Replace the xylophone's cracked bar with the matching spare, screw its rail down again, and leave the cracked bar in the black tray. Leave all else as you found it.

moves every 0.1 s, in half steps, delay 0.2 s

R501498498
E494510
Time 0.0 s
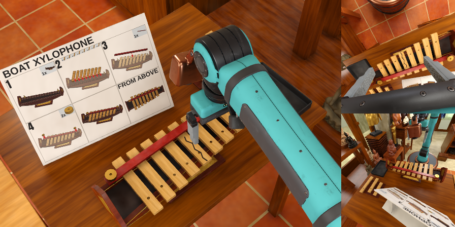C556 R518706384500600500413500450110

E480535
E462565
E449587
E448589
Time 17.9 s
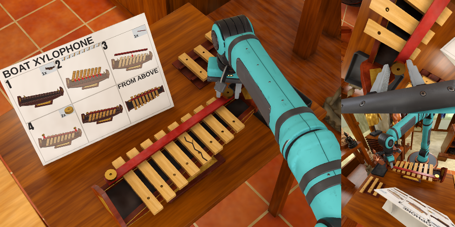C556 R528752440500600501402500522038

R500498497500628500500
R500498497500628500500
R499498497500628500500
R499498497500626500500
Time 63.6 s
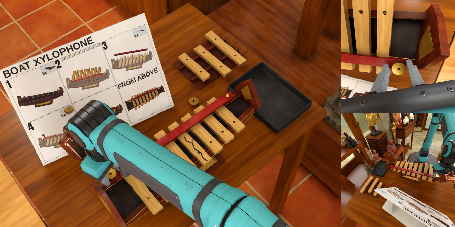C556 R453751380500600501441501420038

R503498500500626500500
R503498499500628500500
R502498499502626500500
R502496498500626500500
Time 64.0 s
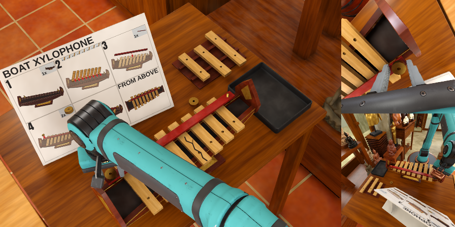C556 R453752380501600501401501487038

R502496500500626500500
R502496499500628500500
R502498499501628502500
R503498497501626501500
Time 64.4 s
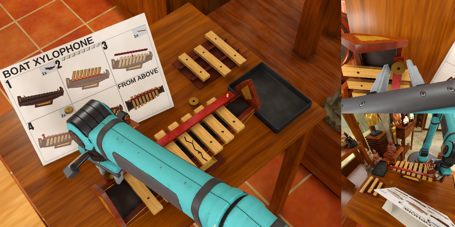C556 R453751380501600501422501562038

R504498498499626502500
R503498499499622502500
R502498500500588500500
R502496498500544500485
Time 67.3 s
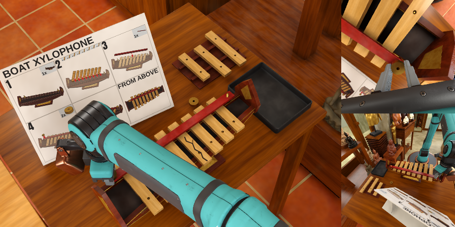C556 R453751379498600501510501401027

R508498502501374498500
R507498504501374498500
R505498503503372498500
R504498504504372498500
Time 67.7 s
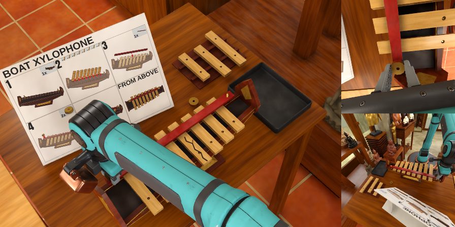C556 R453751379498600500579501438027

R505498505503374497500
R504498504502374498500
R503498505502402498500
R502498505503444499500
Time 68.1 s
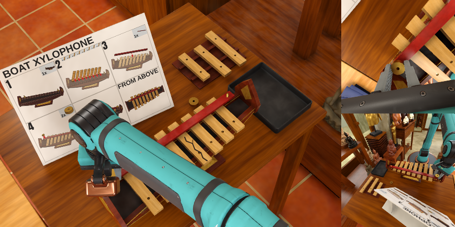C556 R453751379499600499599501514027

hold
hold
hold
R503498499500500500500
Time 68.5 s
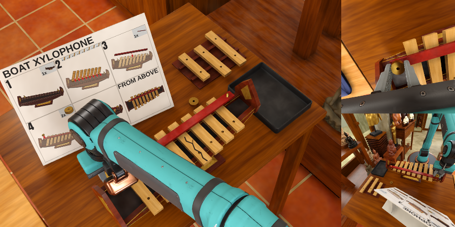C556 R453751379500600499583501555027

hold
hold
hold
R503496499500500500500
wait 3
R503496499500500500515
R503496499500500500511
R503498499500502500500
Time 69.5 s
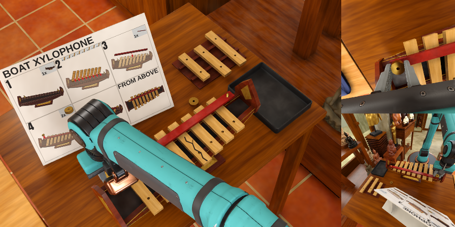C556 R453751379500600499583501556027

R503498499502530501500
R502498501502568501500
R501496503500600500500
R501498503500616500500
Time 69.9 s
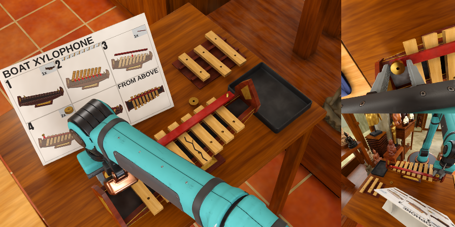C556 R453751379500600499585501552038

R501498502500624502500
R504496498500630502500
R504496497500632502500
R502496499501632502500
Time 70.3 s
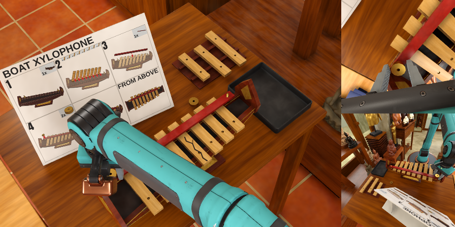C556 R453751380500600500599500486038

R502498499501630502500
R503496500499630501500
R503498499499630502500
R502498501499632502500
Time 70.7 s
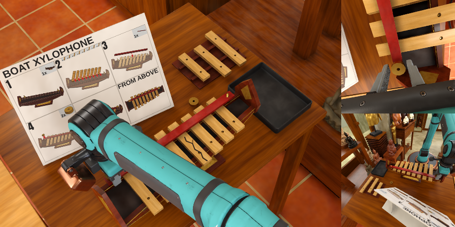C556 R453751379499600501556501417038

R502498498502632500500
R504496498500630500500
R504496499500630502500
R503498501501630502500
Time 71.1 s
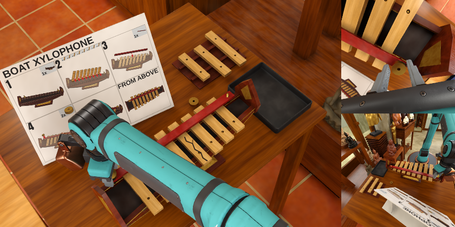C556 R453751379499600501477501403038

R502498499501632502500
R503498497500632500500
R504496497500632500500
R502496499500610500500
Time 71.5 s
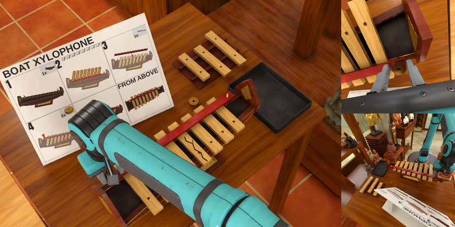C556 R453751379500600501418501442038

R502498500500566500500
R502498500500526500483
hold
hold
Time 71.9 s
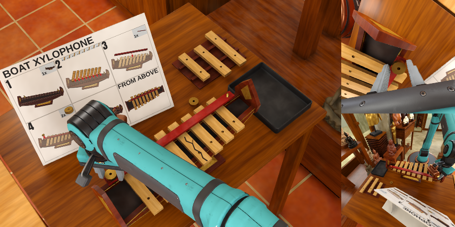C556 R453751379501600501402500518038

hold
R504496499500478500500
R504498499500436500492
R504498499500396500500
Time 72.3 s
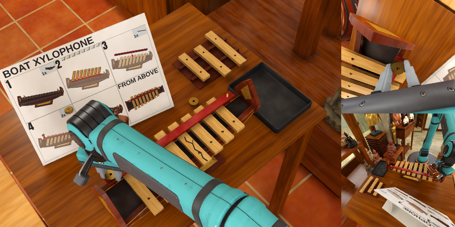C556 R453751379501600501402500520027

R504498500500374500500
R504496498500368500500
R504496499501368498500
R504496500501368498500
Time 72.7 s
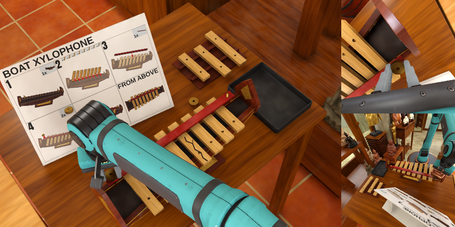C556 R453751379500600501405500468027

R504496498501368499500
R504496499502368499500
R504496500502368499500
R506496499502368500500
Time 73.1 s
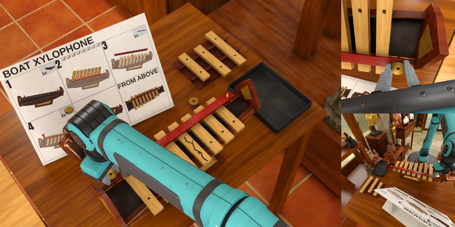C556 R453751379499600501459501409027

R506496500502368500500
R506496499502368498500
R506496501503368499500
R504496501501368498500
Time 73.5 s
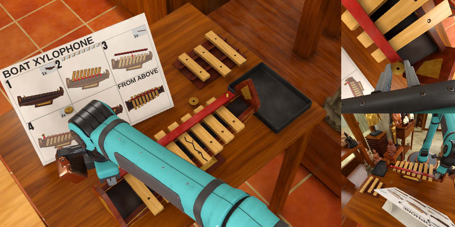C556 R453751379498600500540501408027

R504494502501370499500
R504494502502370499500
R505492502502368499500
R505490503502368500500
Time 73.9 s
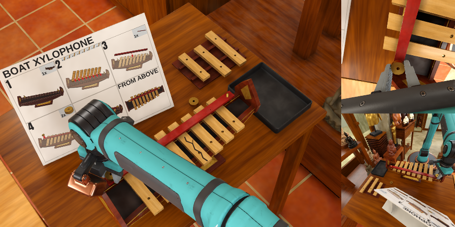C556 R453751379499600499594501467027

R504490504502392500500
R503490503502436501500
hold
hold
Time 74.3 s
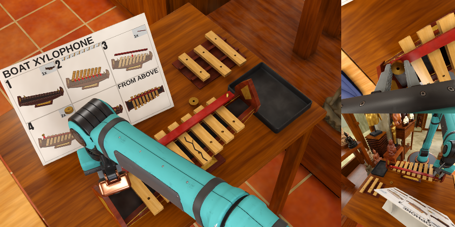C556 R453751379499600499590501544027

hold
R503484502503500499500
R503472502
R503454502
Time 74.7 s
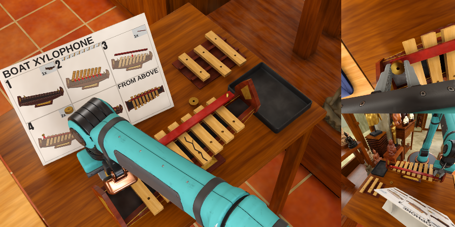C556 R453750379499600499585501553027

R500446500503502499500
R491450499503514499500
R480464502500530500500
R464480509500552500500
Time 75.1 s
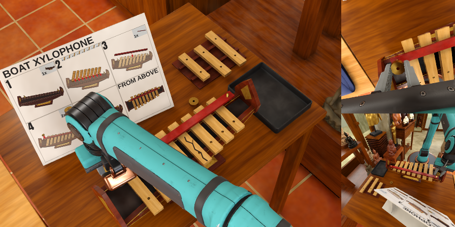C556 R454744380500600500585500553027

R449492517499570502500
R434496519499590502500
R424496521499602502500
R421496523502610502500
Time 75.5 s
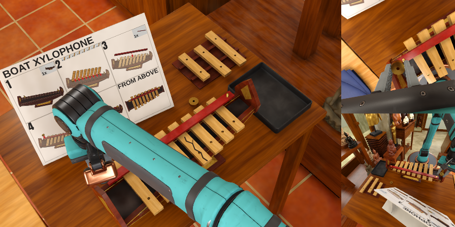C556 R448740381500600501596499527027

R421498524502612502500
R429504521500602502500
R440514517501586502500
R458540513501562502500
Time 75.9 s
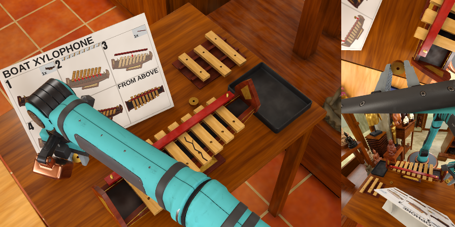C556 R433740385501600501592500461027

R474570506501542502500
R489606503500522503500
R496628502
R499632502
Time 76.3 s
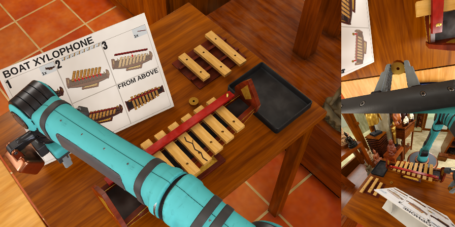C556 R424746388501600501566500425027

R500622500500500500500
R501598498
R504572498
R504546498
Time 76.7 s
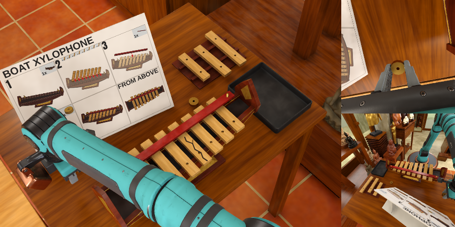C556 R423770388500600501563501422027

R506530499
R504516498
R503506500500500500515
R503498500500500500513
